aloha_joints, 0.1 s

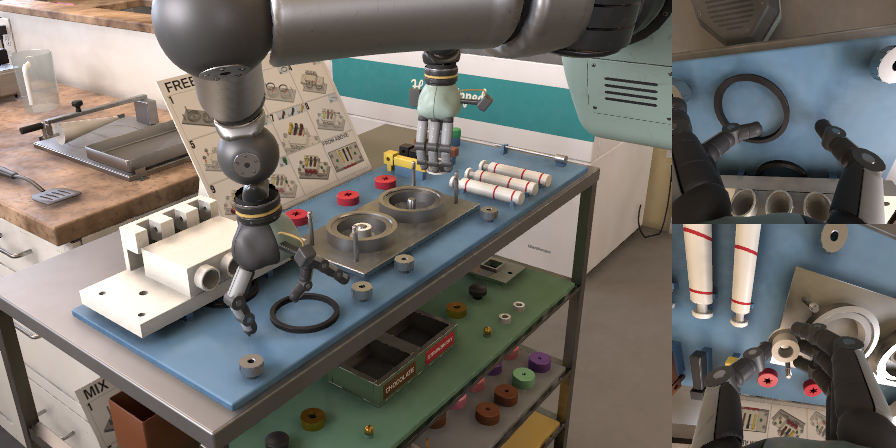R joints 100 35 -115 107 -68 3 51, 496 -168 94, -1 3 -100, -34 94 3, 27, tips 0 -22 145, 23 17 146, 0 23 147, -23 18 146. L joints 99 65 -125 114 -61 -3 35, 421 339 40, -2 -10 -100, 18 98 -10, 59, tips 0 46 144, 23 -102 129, 0 -31 132, -23 -102 129. Torso joints 853. Base. Camera -231 934 566, 61 -68 -42, -75 -66 -4
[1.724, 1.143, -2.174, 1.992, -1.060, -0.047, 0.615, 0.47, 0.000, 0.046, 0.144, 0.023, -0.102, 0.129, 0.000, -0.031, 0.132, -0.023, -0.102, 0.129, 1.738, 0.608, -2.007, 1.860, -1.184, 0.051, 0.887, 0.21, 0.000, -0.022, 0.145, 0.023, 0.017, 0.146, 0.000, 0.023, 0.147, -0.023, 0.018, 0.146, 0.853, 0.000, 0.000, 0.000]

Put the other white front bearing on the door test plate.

[1.719, 1.141, -2.176, 1.990, -1.055, -0.050, 0.613, 0.33, 0.000, 0.037, 0.133, 0.023, -0.102, 0.130, 0.000, -0.021, 0.131, -0.023, -0.102, 0.129, 1.710, 0.485, -1.970, 1.830, -1.182, 0.053, 0.977, 0.10, 0.000, -0.016, 0.143, 0.023, 0.017, 0.146, 0.000, 0.016, 0.145, -0.023, 0.017, 0.146, 0.855, 0.000, 0.000, 0.000]
